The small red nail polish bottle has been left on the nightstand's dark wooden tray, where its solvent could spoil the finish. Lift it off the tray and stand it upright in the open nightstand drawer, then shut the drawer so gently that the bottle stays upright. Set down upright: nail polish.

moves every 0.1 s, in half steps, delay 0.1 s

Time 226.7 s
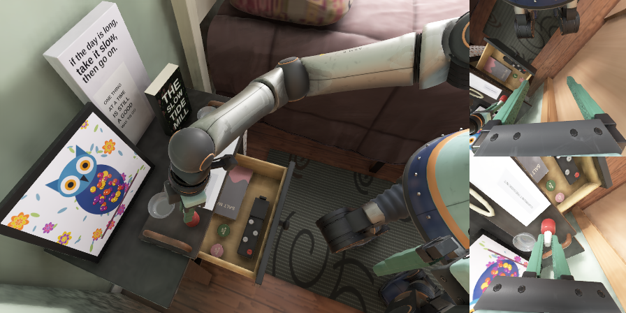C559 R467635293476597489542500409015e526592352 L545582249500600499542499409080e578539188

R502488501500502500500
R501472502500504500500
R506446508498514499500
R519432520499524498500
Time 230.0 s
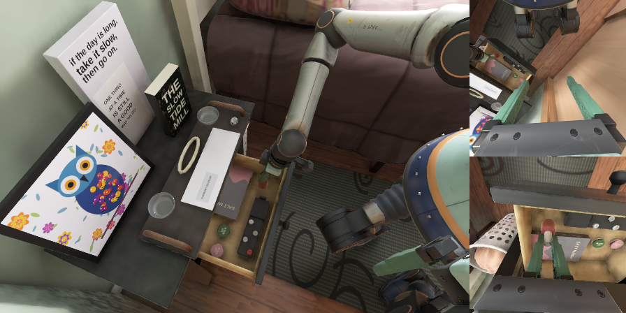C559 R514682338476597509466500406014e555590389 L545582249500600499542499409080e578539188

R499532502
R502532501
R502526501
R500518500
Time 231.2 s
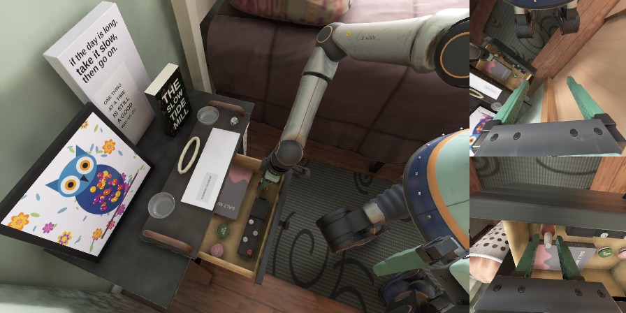C559 R514692338476597509465500406035e556596386 L545582249500600499542499409080e578539188

R500486500
R500472500
R502450501
R502428499498500499500
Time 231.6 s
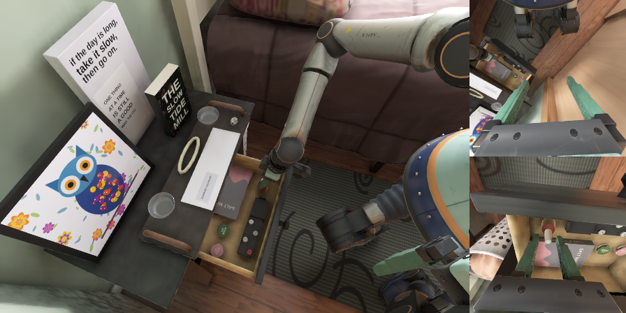C559 R514688338476597509465500406035e556594387 L545582249500600499542499409080e578539188

R510414495499500498500
R525414486498500493500
R550436471498500493500
R573464456498500493500
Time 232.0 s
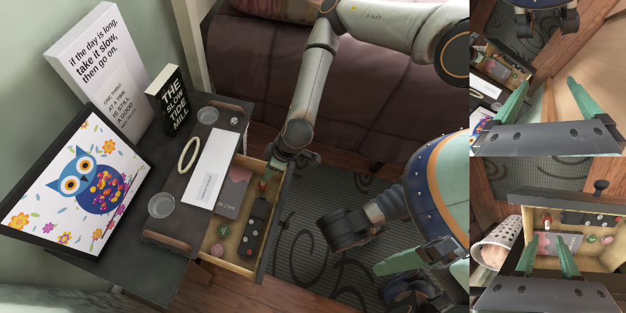C559 R518670336478597507465500406035e555583392 L545582249500600499542499409080e578539188

R585490449498500493500
R585510449498500493500
R573540456498500493500e509562477
R551564467498500493500
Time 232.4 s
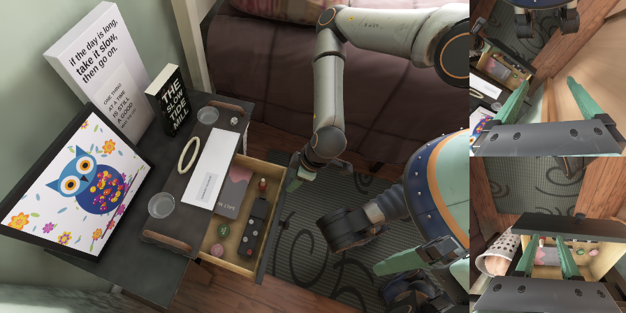C559 R536669325483598506466500406035e556588390 L545582249500600499542499409080e578539188

R523570484
R501562498499500496500
R486538504
R484518506
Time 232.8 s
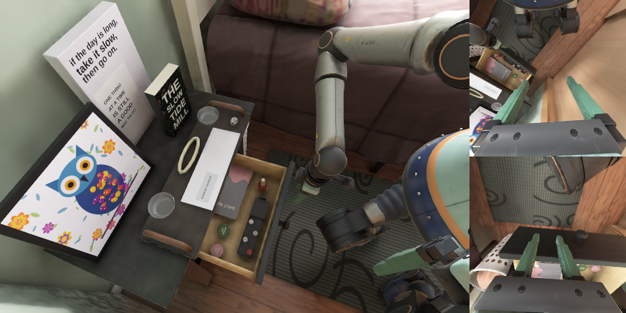C559 R540683322487599505465500406035e558598386 L545582249500600499542499409080e578539188

R488504505
hold
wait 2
R498500501
R493500502
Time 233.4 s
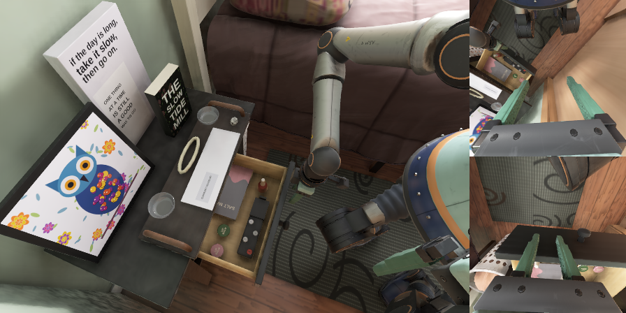C559 R538684323487599505465500406035e558598386 L545582249500600499542499409080e578539188

R484500504
R477500506
R470500510502500507500
R463500514504500514500
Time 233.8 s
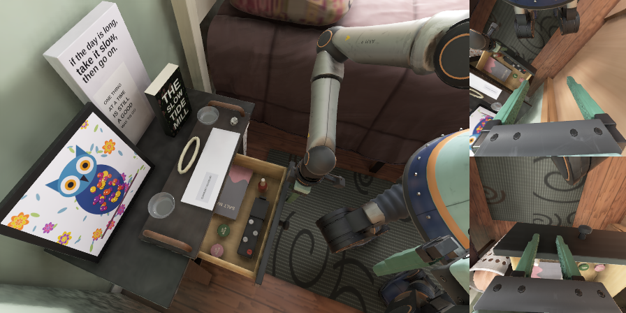C559 R535684324487599505465500406036e557598386 L545582249500600499542499409080e578539188

R453500518507500521500
R449500519508500523500
R448500521510500524500
R448500521508500523500
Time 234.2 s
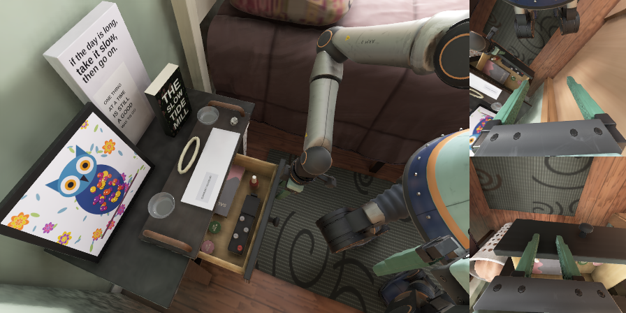C559 R527684327475596509465500406035e557598385 L545582249500600499542499409080e578539188

R449500519508500523500
R449500519508500523500
R449500519508500523500
R449500519508500523500
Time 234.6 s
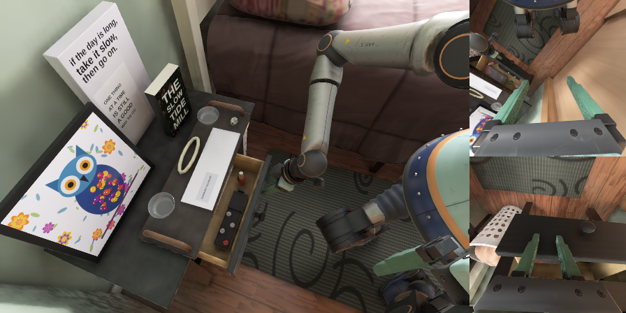C559 R516685331459590515465500406035e558600385 L545582249500600499542499409080e578539188

R449500517508500523500
R451500517509500521500
R451500517509500521500e495508488
R449498517509500521500
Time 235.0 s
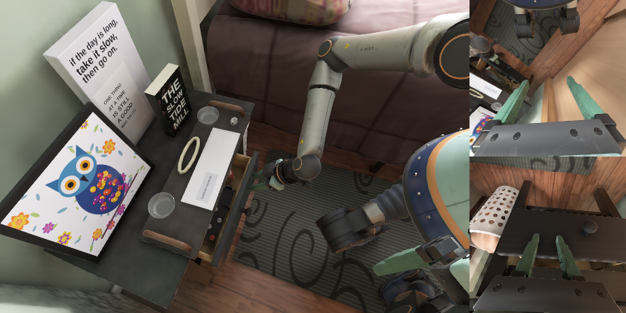C559 R505685335444581520465500406036e558603383 L545582249500600499542499409080e578539188

R454498516504500514500
R458498515502500507500
R465498513
R472500511
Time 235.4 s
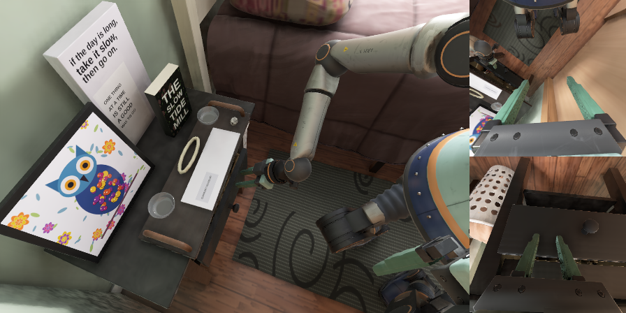C559 R495685339436573523465500406035e557604381 L545582249500600499542499409080e578539188

R479500509
R479500509
R479500507
R481500507
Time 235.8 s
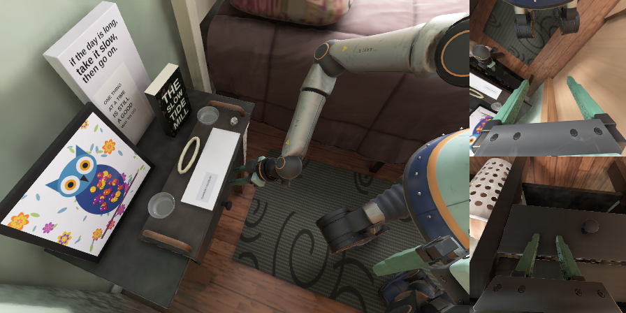C559 R490685341436573524465500406035e556603381 L545582249500600499542499409080e578539188

R486500504
R488500505
hold
hold
